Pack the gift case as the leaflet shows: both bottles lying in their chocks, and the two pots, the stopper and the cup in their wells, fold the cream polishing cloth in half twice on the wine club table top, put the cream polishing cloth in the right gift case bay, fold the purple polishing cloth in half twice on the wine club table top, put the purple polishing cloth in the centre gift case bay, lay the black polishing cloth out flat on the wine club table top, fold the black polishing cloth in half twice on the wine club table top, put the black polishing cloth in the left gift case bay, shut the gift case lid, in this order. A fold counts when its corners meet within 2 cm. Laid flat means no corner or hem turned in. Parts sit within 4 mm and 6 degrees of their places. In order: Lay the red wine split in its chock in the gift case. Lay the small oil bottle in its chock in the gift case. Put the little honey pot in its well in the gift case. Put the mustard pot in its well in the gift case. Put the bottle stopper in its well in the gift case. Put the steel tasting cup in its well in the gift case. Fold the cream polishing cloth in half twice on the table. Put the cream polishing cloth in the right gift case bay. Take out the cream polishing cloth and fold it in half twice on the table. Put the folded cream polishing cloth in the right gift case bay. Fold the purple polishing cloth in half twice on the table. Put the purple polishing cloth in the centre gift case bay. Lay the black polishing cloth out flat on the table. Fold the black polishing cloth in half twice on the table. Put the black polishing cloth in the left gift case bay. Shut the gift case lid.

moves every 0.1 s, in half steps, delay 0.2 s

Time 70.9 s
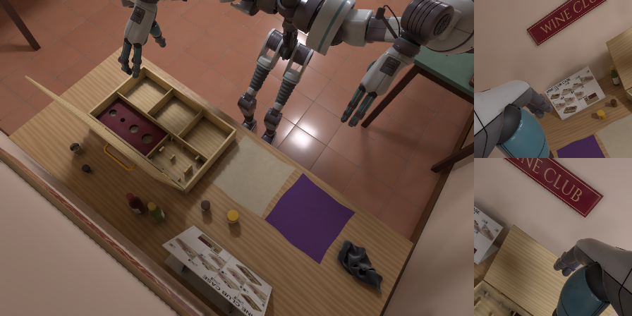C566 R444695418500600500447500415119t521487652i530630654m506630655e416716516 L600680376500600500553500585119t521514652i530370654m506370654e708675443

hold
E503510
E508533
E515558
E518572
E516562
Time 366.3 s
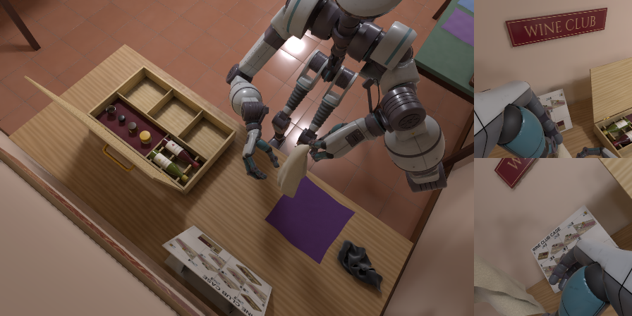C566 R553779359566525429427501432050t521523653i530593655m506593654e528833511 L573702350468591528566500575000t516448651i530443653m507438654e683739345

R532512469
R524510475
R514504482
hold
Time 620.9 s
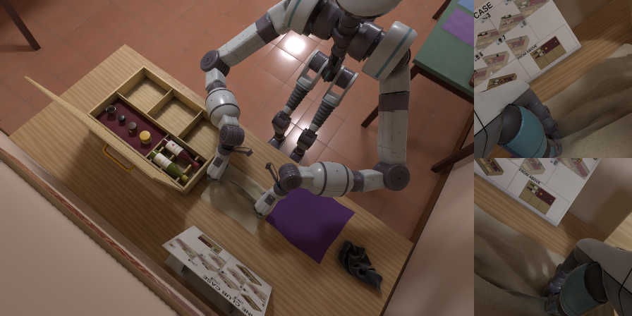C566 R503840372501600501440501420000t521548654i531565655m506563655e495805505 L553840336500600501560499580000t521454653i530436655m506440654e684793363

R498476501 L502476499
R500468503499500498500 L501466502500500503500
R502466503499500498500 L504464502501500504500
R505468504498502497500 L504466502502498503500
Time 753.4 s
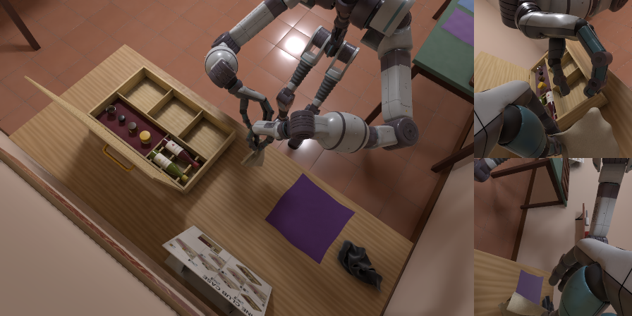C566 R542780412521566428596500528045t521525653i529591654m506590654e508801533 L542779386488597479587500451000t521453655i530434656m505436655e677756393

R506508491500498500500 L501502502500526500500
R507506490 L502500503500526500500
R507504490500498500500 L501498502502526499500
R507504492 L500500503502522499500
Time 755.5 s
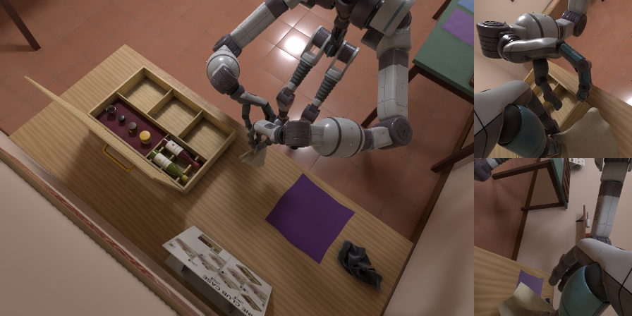C566 R544782408523566428595500530045t521525653i529591654m506590654e510801529 L542779387482597484566500425000t521453655i530434656m505436655e671756393

R513520483503500500500
R513520481t500503500i500499500
R509520478t501511498i499495499m500496499
R509520478t500499500i500501500m500500501
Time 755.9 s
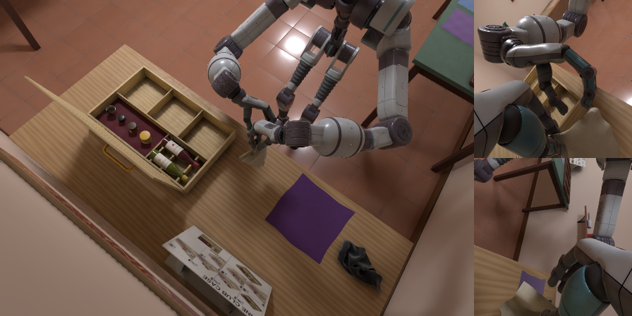C566 R546785406523567430595500531038t522529653i530587654m506587654e511801527 L542779387482597484566500425000t521453655i530434656m505436655e671756393

R509520478t500505499i500496499m500498499
R507520480t499495501i500502501m500502500
R506520481m500501500
R507516485i500502501
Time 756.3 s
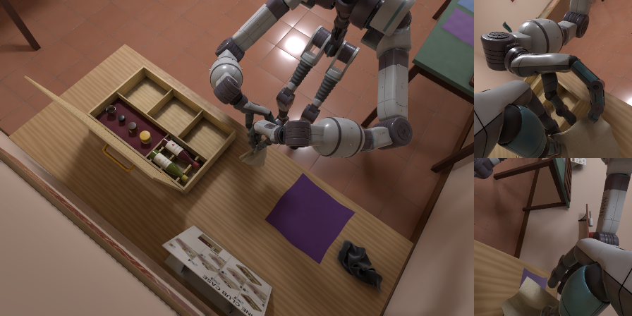C566 R548789402523567430595500531032t522533652i530586654m506585655e513802524 L542779387482597484566500425000t521453655i530434656m505436655e671756393

R505510489
hold
hold
hold
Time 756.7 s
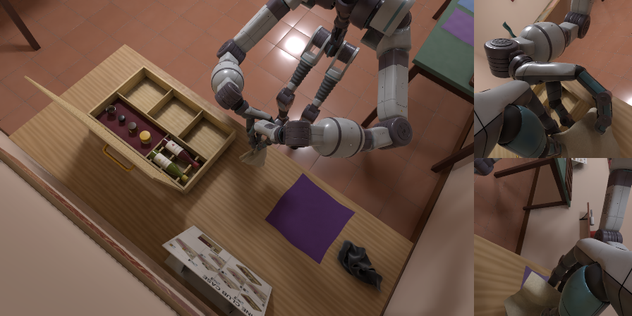C566 R549793398523567430595500531036t521530653i530586655m506586654e515803523 L542779387482597484566500425000t521453655i530434656m505436655e671756393

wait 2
R499502498t500503500i500497500m500496500
R500502497t500505500i500495500m500495500
Ri500495500m500495500
Rt500504500i500495500m500495500
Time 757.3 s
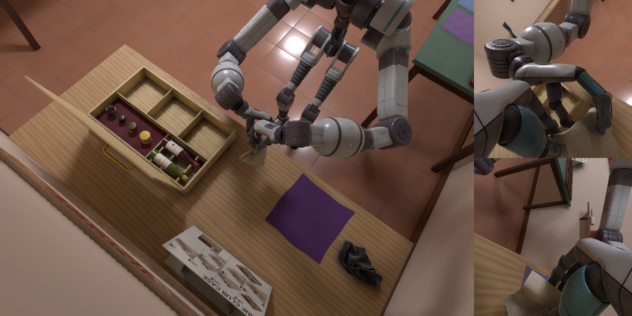C566 R549793398523567430595500531033t521531653i530585655m506584655e515803523 L542779387482597484566500425000t521453655i530434656m505436655e671756393

Rt500503500i500495500m500495500
Rt500503500i500495500m500495500
Rt500503500i500495500m500495500
Rt500504500i500495500m500495500
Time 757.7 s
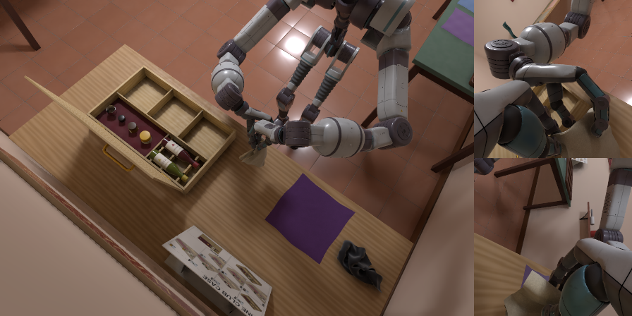C566 R549793398523567430595500531022t521536653i530579655m506578655e515803522 L542779387482597484566500425000t521453655i530434656m505436655e671756393

Rt500504500i500495500m500495500
Rt500504500i500495500m500495500
Rt500504500i500494500m500495500
Rt500504500i500494500m500495500
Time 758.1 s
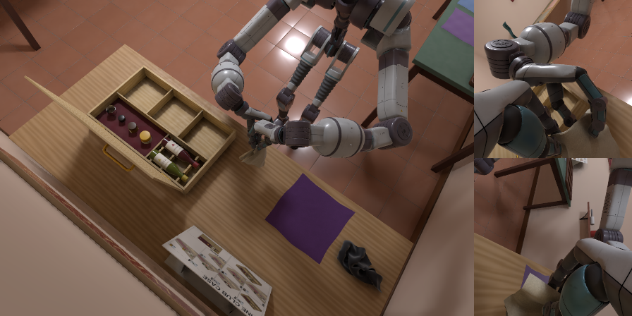C566 R549793398523567430595500531012t522541653i530573655m506572655e515803522 L542779387482597484566500425000t521453655i530434656m505436655e671756393

Rt500504500i500494500m500495500
Rt500504500i500494500m500495500
Rt500504500i500494499m500494500
Rt500505500
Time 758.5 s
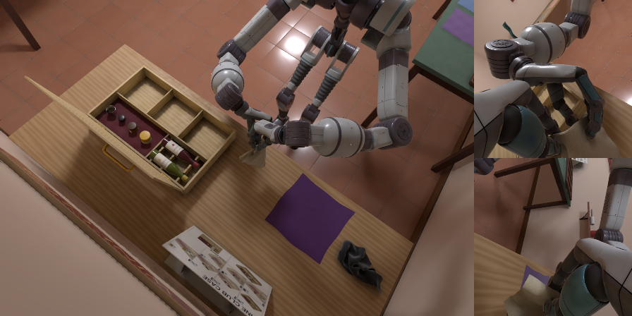C566 R549793398523567430595500531001t522545653i530566655m506566655e515803522 L542779387482597484566500425000t521453655i530434656m505436655e671756393

Rt500503499m500499499
Rt500508498i500493498m500497498
Rt501512497i499490497m500496498
Rt501515496i499489496m500494498
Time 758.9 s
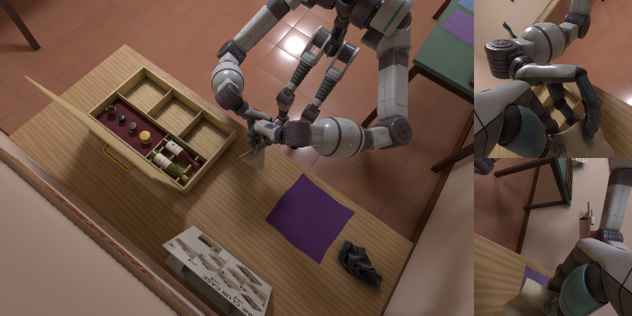C566 R549793398523567430595500531000t522544654i530565655m506564655e515803522 L542779387482597484566500425000t521453655i530434656m505436655e671756393

Ri499489496
hold
hold
hold
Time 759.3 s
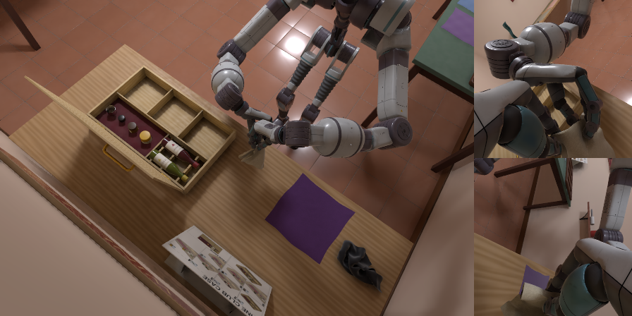C566 R549793398523567430595500531000t522544654i530564655m505563655e515803522 L542779387482597484566500425000t521453655i530434656m505436655e671756393

hold
hold
hold
hold
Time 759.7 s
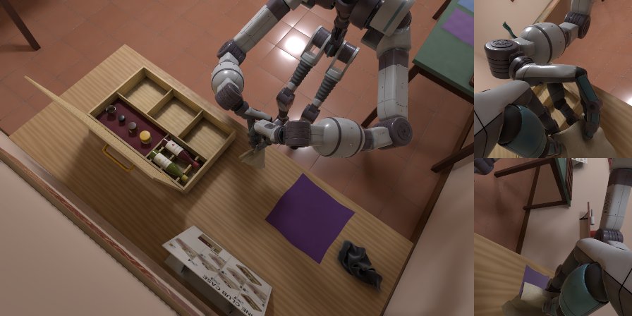C566 R549793398523567430595500531000t522544654i530564655m505562655e515803522 L542779387482597484566500425000t521453655i530434656m505436655e671756393

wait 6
Lt502483495m501504498
Lt501491497i500505498m501498499
Lt501505498i500487501m500487499
Lt501515499i500482500m500485500
Lt501518499i499480500m500483500
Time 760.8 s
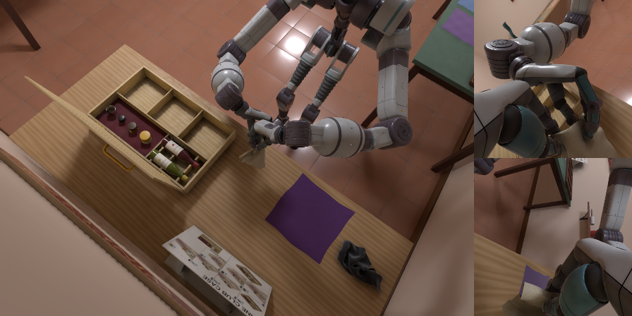C566 R549793398523567430595500531000t522544654i530564655m505562655e515803522 L542779387482597484566500425000t521453655i530434656m506435655e671756393

Lt500514500i500488498m500488500
hold
Li500499499m500498500
hold
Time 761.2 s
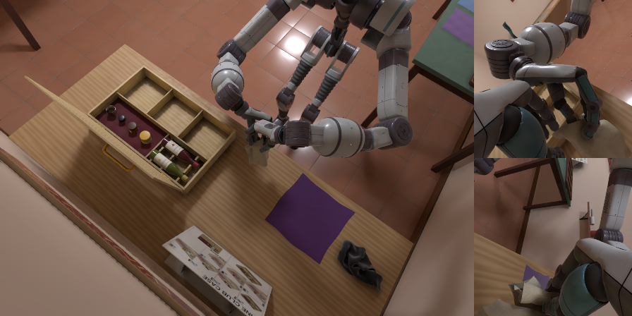C566 R549793398523567430595500531000t522544654i530564655m505562655e515803522 L542779387482597484566500425033t522468653i530415655m506417654e671756393

hold
hold
Lt500499500
hold
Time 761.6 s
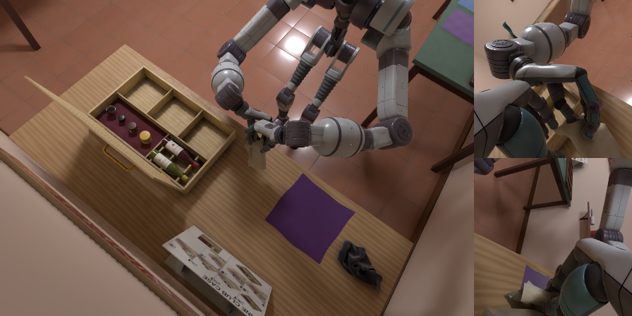C566 R549793398523567430595500531000t522544654i530564655m505562655e515803522 L542779387482597484566500425036t522470653i530414654m506414654e671756393

hold
hold
hold
L500498500t500501500m500499500
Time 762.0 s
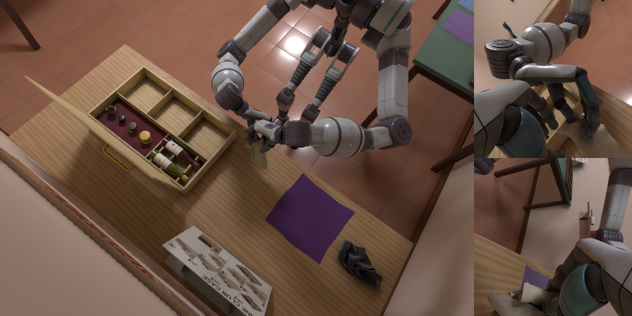C566 R549793398523567430595500531000t522544654i530564655m505562655e515803522 L542779387482597484566500425035t522470653i530414654m506415654e671756393

L501488494
L502474489t500502500i500498500m500498500
L503462483m500498500
L506458481t500502500
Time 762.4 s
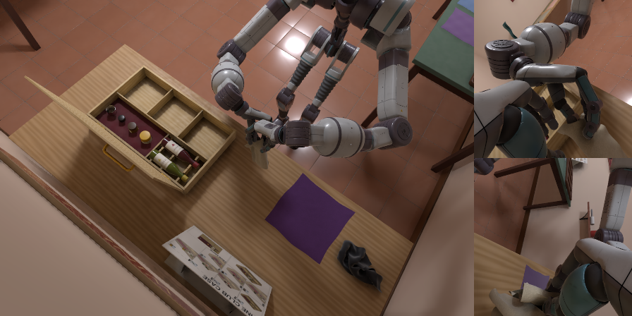C566 R549793398523567430595500531000t522544654i530564655m505562655e515803522 L542778387482597484566500425036t522470653i530414654m506414654e671756393

R498498501507502502500 L517464475503494498500t500502500i500498500m500498500
R497494502512506503500 L526472471508488494500t500502500e515478494
R494488502521510505500 L535484470511484492500t500502500i500498500m500498500e521480495
R495488504526512505500 L541490468512482489500t500502500
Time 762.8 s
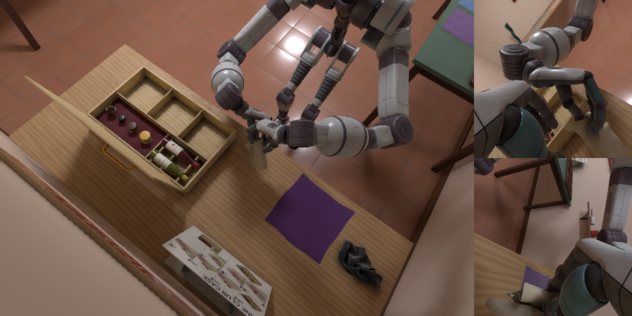C566 R549793398522569431595500531000t522544654i530564655m505562655e515802522 L544771383483597485567500426040t521472653i530412654m506412654e670752392

R494486502528512507500 L544492468512480489500t500503500i500498500m500498500
R492490503528512507500 L544492468513480491500t500502500
R492490503526512505500 L546494468513480491500t500503500i500498500m500497500
R492488503525512507500 L544494468512482489500t500501500m500498500
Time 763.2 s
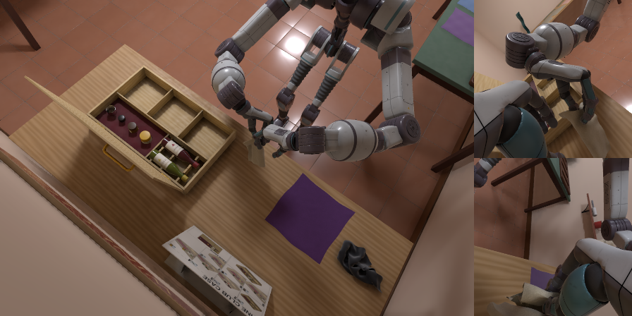C566 R548791399515580442597499523000t522544654i530564655m505562655e512797518 L552768377491599491576501435044t521474653i530410654m506410654e675749391

R494490502521510505500 L534496475510486490500t500502500i500498500m500498500
R494494502515506504500 L523496483507490492500i500499500
R497498502 L510500493503494498500
hold
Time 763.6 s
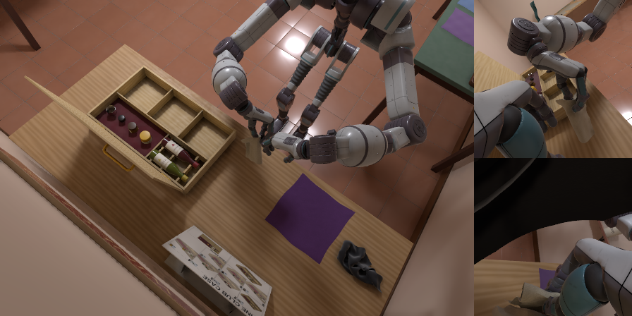C566 R546789400507589455599500515000t522544654i530564655m505562655e510790513 L561767371498600499583501445049t521476653i530408654m506407655e680748391

hold
L500498500
hold
hold
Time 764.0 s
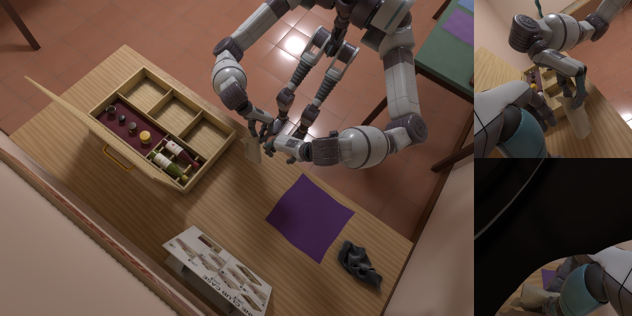C566 R545789401506591458599500514000t522544654i530564655m505562655e510789512 L562767370499600500585501447050t521477653i530407654m506407655e681748391

hold
hold
hold
hold
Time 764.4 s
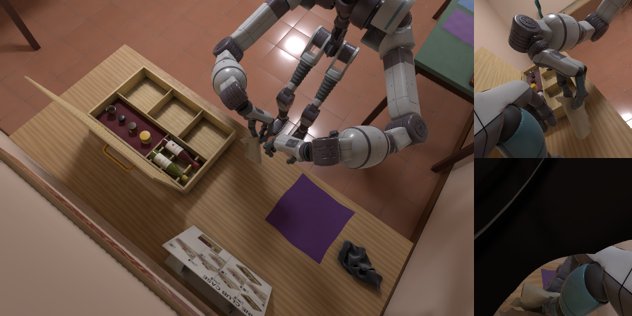C566 R545789401506591458599500514000t522544654i530564655m505562655e510789512 L562767370499600500585501447050t521477653i530407654m506407655e681748391

hold
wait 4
R496498505497508500500 L504502499500496500500
R492494513496516498500 L509506498500492500500
R488492521494522499500 L513508498500488500500e526498501
